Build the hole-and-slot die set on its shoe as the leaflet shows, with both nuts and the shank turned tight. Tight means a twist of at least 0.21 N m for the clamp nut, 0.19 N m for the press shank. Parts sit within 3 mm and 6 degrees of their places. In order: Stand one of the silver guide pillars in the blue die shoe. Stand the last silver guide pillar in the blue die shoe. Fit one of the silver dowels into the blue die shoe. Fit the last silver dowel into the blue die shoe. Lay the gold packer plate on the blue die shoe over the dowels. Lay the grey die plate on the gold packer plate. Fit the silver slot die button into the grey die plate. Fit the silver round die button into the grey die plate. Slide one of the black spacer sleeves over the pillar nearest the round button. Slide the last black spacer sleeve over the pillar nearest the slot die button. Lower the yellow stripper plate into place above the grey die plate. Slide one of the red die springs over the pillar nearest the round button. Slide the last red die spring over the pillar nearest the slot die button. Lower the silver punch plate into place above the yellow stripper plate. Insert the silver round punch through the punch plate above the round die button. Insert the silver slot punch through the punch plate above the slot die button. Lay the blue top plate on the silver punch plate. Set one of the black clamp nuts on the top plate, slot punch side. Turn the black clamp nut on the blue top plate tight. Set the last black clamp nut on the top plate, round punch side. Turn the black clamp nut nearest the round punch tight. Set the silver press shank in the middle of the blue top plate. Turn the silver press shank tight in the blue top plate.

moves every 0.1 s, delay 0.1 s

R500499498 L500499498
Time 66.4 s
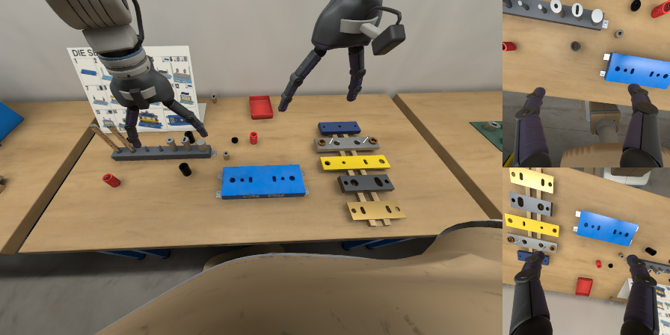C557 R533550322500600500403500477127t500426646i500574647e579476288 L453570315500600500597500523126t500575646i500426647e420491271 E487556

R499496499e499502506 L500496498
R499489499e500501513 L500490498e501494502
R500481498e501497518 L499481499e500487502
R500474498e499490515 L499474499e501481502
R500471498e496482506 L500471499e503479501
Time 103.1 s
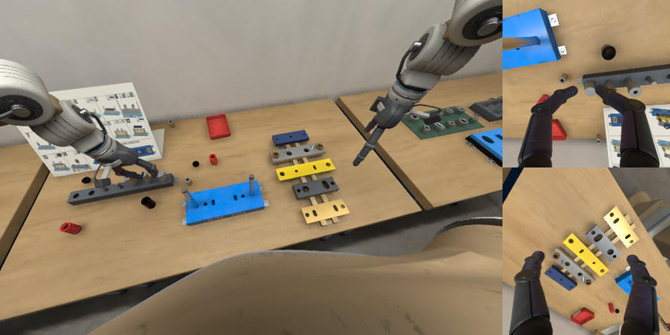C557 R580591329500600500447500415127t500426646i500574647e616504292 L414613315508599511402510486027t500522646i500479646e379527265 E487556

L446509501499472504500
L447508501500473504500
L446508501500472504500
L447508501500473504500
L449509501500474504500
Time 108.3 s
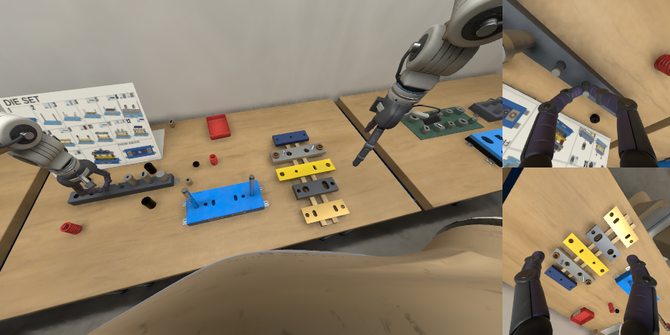C557 R580591329500600500447500415127t500426646i500574647e616504292 L365636316488599507448500415007t500512646i500488647e376541263 E487556

L501476499
L504471498
L516467496
L530465495e500478499
L542470493e504476503
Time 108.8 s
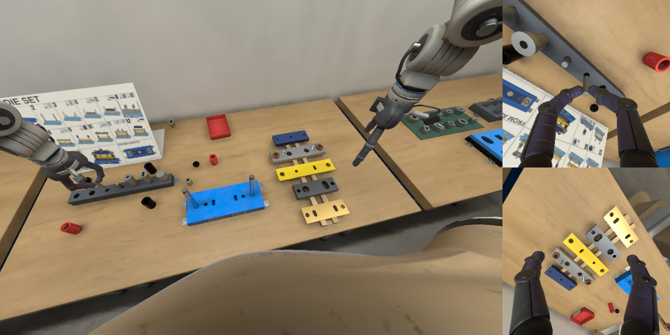C557 R580591329500600500447500415127t500426646i500574647e616504292 L368624315488599508448500415007t500512646i500488647e374534260 E487556

Re499502502 L550475492e510472508
L554478491e515473512
L554479490e518473513
L553478491e521474514
L554478491e525475516
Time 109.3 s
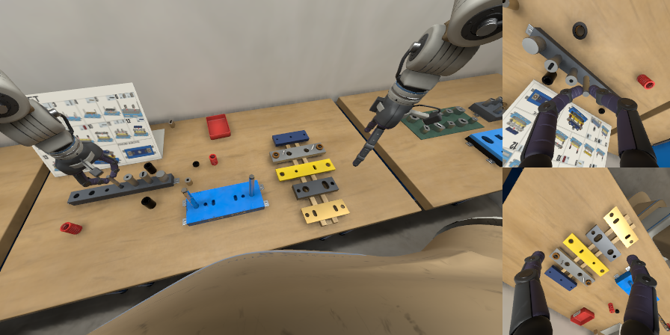C557 R580591329500600500447500415127t500426646i500574647e616505293 L395610312488599508448500415007t500512646i500488647e380518264 E487556

L554478491e528477516
L555478491e532473515
L554479490e534477515
L553478491e534482514
L553478491e537481512
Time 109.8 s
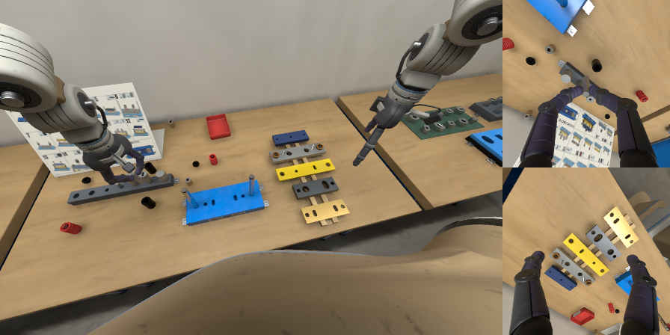C557 R580591329500600500447500415127t500426646i500574647e616504293 L419600308488599508448500415007t500512646i500488647e392507270 E487556

L553479491e541478509
L553483491e542483509
L552489491e541492510
L546504492
L539519493
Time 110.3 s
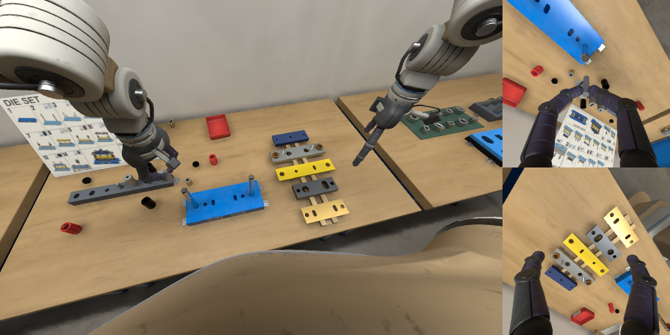C556 R580591329500600500447500415127t500426646i500574647e616504293 L447591305488599507448500415007t500512646i500488647e413499275 E487556

L525533494
L513541496
L504545498
L501544499
L499542498
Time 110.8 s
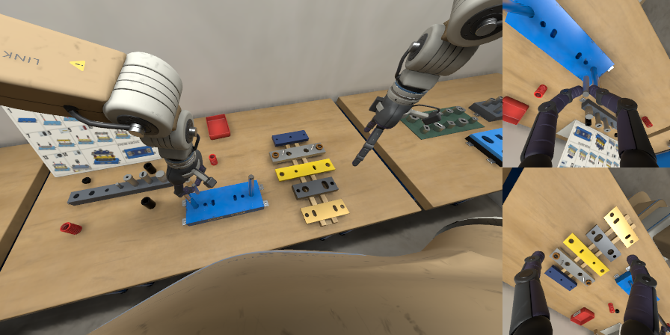C557 R580591329500600500447500415127t500426646i500574647e616504293 L459609303488599507448499415007t500512646i500488647e424511283 E487556

L499540498
L499529498
L499518499
L499508499
hold
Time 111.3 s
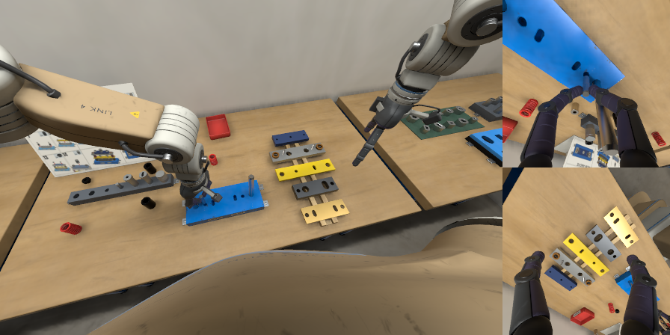C557 R580591329500600500447500415127t500426646i500574647e616504293 L459627303488599507448499415007t500512646i500488647e426524287 E487556

hold
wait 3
L498498499
hold
hold
L499499499i500516493
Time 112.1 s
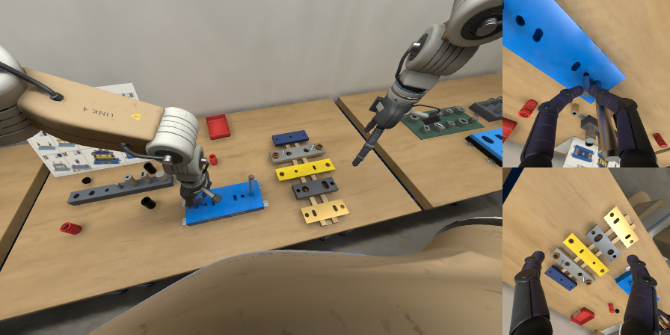C557 R580591329500600500447500415127t500426646i500574647e616504293 L459627303488599507448500415007t500512646i500488647e426525287 E487556

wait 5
L499502498501500499500
L499505497502500498500
L499506497
L500505498
L500505499
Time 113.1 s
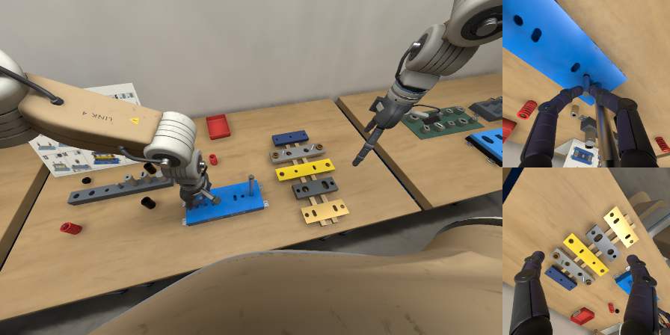C557 R580591329500600500447500415127t500426646i500574647e616504293 L459630302490599509448502415007t500512646i500488647e425527287 E487556

L500504499
hold
hold
hold
L499504499
L499509499
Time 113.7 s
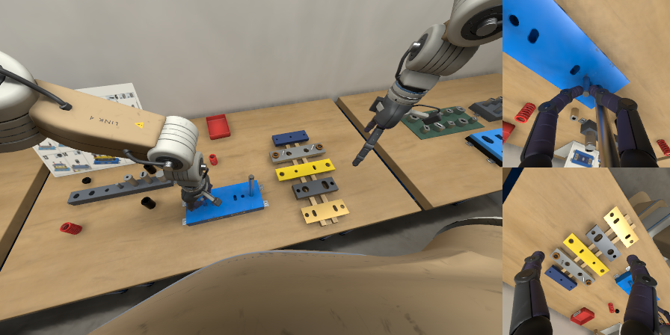C557 R580591329500600500447500415127t500426646i500574647e616504293 L459631302490599509448502415007t500512646i500488647e425529288 E487556

L500510498
L499508499
L499504499
hold
hold
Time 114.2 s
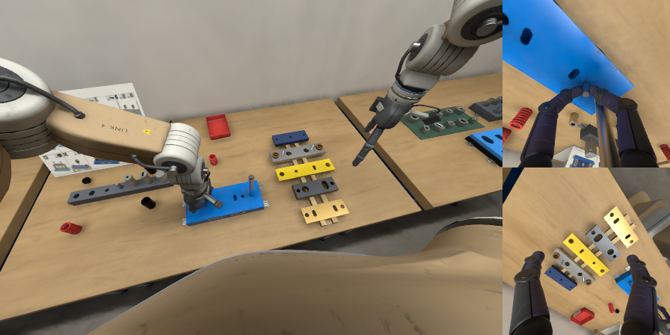C557 R580591329500600500447500415127t500426646i500574647e616504293 L459636302490599509448502415007t500512646i500488646e425532288 E487556

Lt500493497i500512495
Lt500498499i500504498
Lt500501500i500499500
Lt500503500i500497500
Lt500505500i500495500
Lt500508500i500492500
Lt500506500i500494500
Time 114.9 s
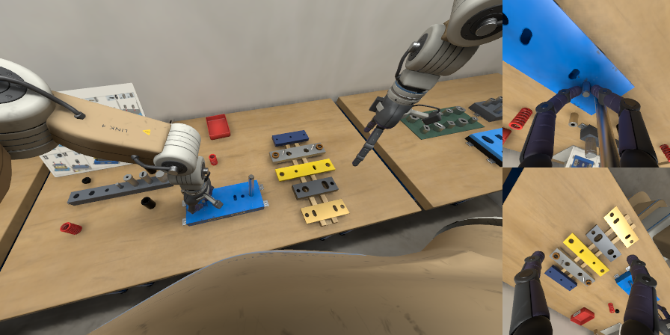C557 R580591329500600500447500415127t500426646i500574647e616504293 L459636302490599509448502415016t500517646i500484646e425532288 E487556

Lt500503500i500497500
hold
hold
L499490499t500501500i500499500
L499480499
L499467498
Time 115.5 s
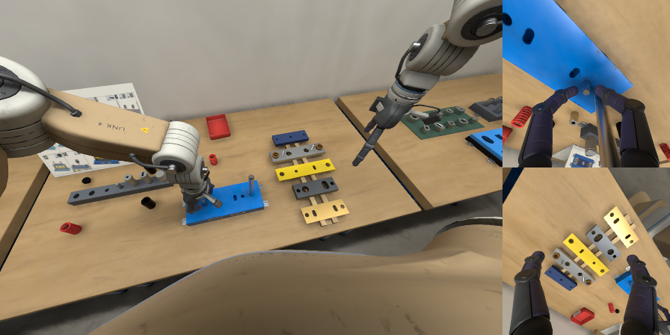C557 R580591329500600500447500415127t500426646i500574647e616504293 L459633303490599509448502415025t500521646i500480647e425531288 E487556

L500457498i500499500
L498449499
L496444500500502500500
L486445501500506500500
L474452503501511501500
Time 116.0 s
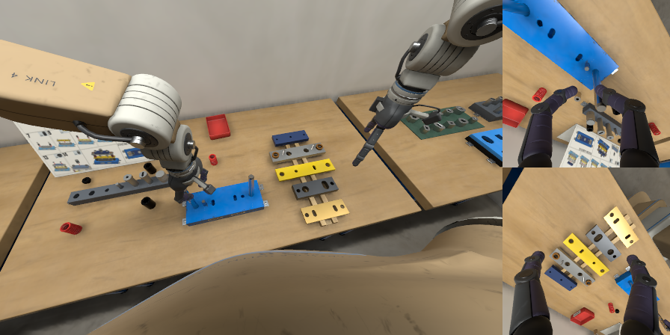C557 R580591329500600500447500415127t500426646i500574647e616504293 L456607303491599510444503417027t500522646i500479647e418512283 E487556

L459471506501518502500
L450491509502523502500e458492482
L444506510502525502500e454501481
L445513509502524502500
L445517509503524502500
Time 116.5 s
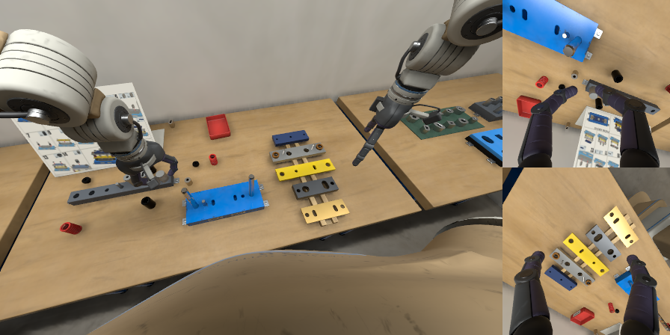C557 R580591329500600500447500415127t500426646i500574647e616504293 L435602307493598516420504440027t500522646i500478647e401506275 E487556

L445519509503525502500
L445518509503525502500
L446518509503525502500e463524474
L446518510504525502500e465527472
L446518509503525502500e472527475
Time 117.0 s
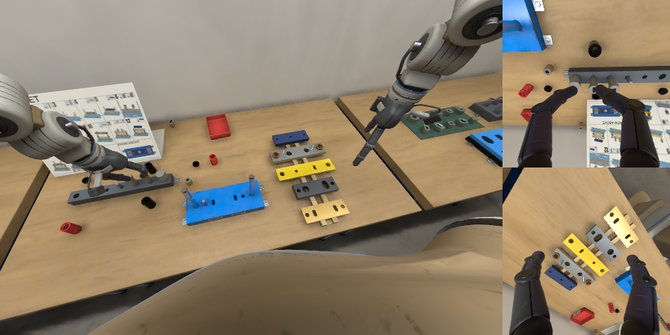C557 R580591329500600500447500415127t500426646i500574647e616504293 L407612313499597522402503481027t500522646i500478647e379516262 E487556

L446518509503525502500e478523477
L447518509503524502500e484522482
L453519508503522502500
L461520507503518502500
L477518504502511501500
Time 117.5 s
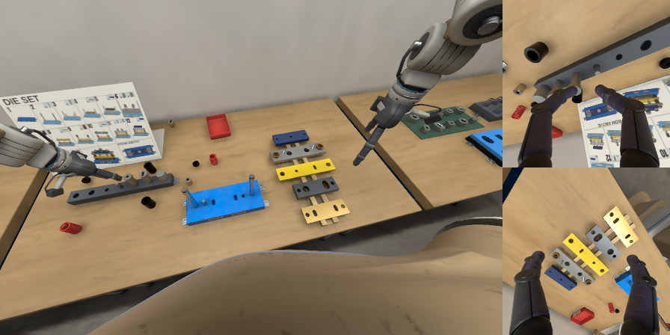C556 R580590329500600500447500415127t500426646i500574647e617504293 L379623318507596526403501524027t500522646i500478647e369529252 E487556

L492514501
L500507500501501501500
hold
hold
hold
